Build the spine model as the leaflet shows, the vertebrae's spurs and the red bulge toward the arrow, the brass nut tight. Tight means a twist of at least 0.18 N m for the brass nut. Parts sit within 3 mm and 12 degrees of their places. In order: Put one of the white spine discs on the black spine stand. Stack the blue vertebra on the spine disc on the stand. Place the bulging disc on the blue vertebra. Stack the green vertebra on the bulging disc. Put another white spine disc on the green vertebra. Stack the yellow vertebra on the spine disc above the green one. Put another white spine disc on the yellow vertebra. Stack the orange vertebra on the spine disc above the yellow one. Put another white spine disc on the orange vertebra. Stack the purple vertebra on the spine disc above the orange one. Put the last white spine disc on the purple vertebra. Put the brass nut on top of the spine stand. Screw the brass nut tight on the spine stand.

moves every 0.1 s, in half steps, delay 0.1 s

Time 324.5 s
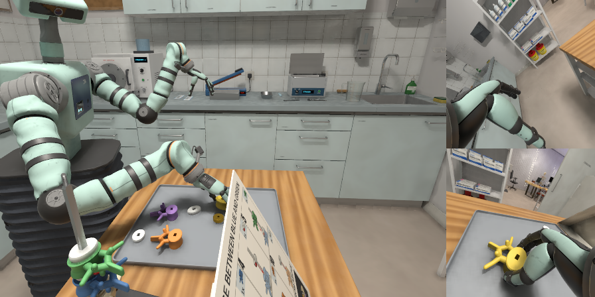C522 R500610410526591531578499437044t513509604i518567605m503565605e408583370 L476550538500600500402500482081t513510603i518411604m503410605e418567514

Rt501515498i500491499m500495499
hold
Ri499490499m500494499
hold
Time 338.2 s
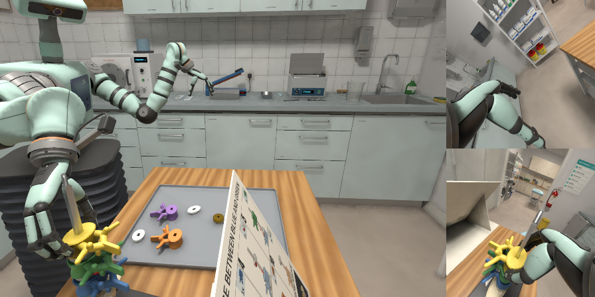C522 R449564320540591491481499402041t513512604i518565605m504565605e363538339 L476550538500600500402500482081t513510603i518411604m503410605e418567515

hold
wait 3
Rt499512498i500492498m500496499
Rt500506500i500496500m500498500
Rt501500500i500501500m500501500
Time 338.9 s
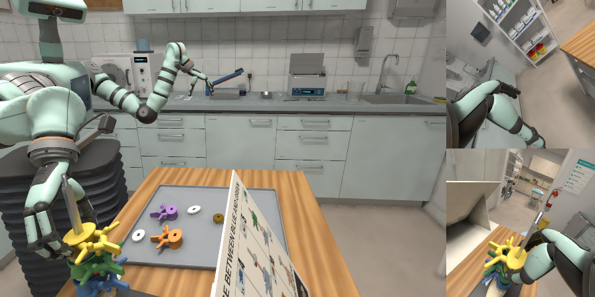C522 R449564320540591491481499402041t512511604i518565605m503565605e363538339 L476550538500600500402500482081t513510603i518411604m503410605e418567515

Rt500499500
R497498502t500499500i500502500m500502500
Rt500498500i500502500m500502500
Rt500496500i500504500m500504500
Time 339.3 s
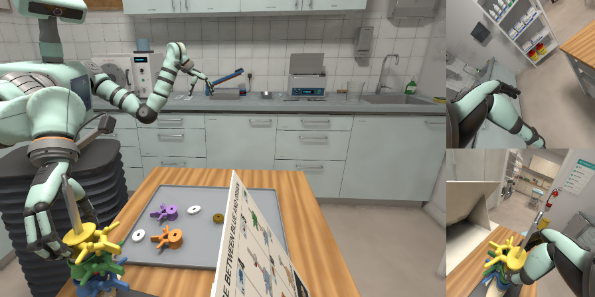C522 R449564320540591491481499402045t513510604i518567605m503567606e363538339 L476550538500600500402500482081t513510603i518411604m503410605e418567515

Rt500491500i500509500m500510500
Rt500491500i500510500m500511500
hold
hold
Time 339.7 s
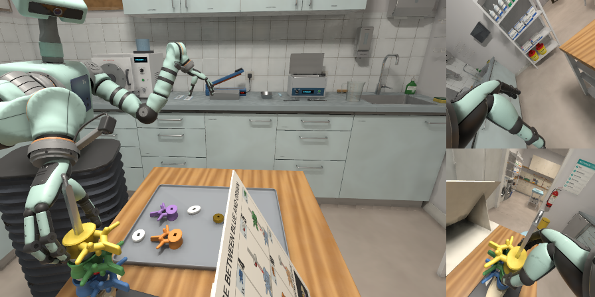C522 R449565320540591491481499402063t513501604i518577605m503577606e363538339 L476550538500600500402500482081t513510603i518411604m503410605e418567515

hold
hold
hold
R485490507501498502500
R473484514502494503500
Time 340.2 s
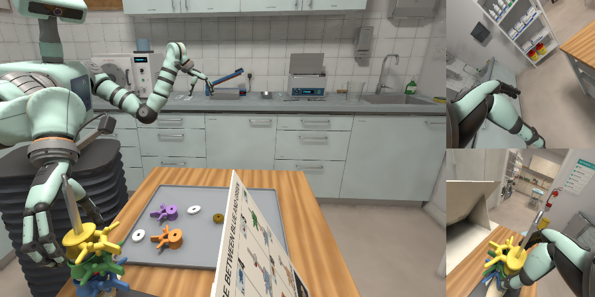C522 R448564320540591492481499402067t513499604i518578605m503579606e362538339 L476550538500600500402500482081t513510603i518411604m503410605e418567515

R459476519504490505500
R450472526505486506500
R445476543506480508500
R448488560506476508500
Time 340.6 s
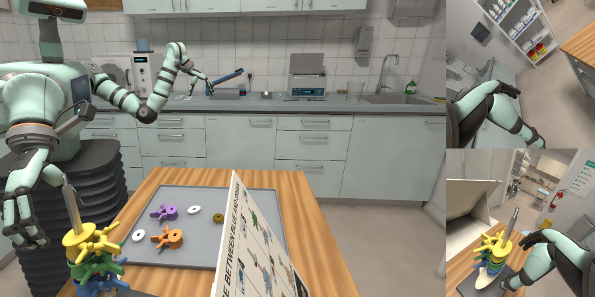C522 R438560327536593499492502400067t513499604i518578605m503579606e353540341 L476550538500600500402500482081t513510603i518411604m503410605e418567515

R477514568504476505500
R511540573500478500500
R534554570499482498500e529524498
R548556562499486498500
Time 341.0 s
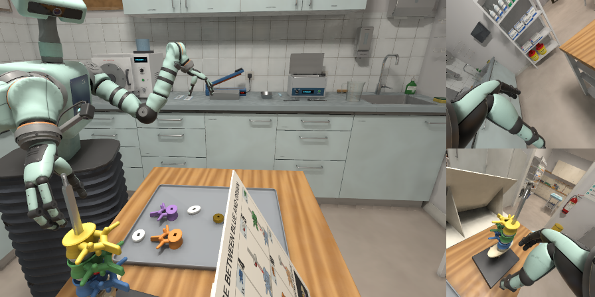C522 R439567342535594505508502400067t513499604i518578605m503579606e353543341 L476550538500600500402500482081t513510603i518411604m503410605e418567515

R557548554499490496500
R566540550t500499500i500502500m500502500
R576532543
R584526536502500496500t500498500i500503500m500503500
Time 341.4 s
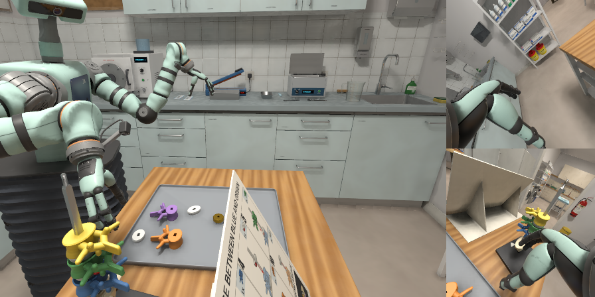C522 R454578353536593506512501401069t513499604i518580605m503580606e370540339 L476550538501600500402501482081t513510603i518411604m503410605e418567515

R587520531502502496500t500498500e604462503 Le500502500
R589516527503504498500t500497500i500502500m500502500e605462512 Le500502500
R591510520503508498500i500502500m500502500e600488519 Le500502500
R592504515504510495500t500498500i500502500m500503500e591538526
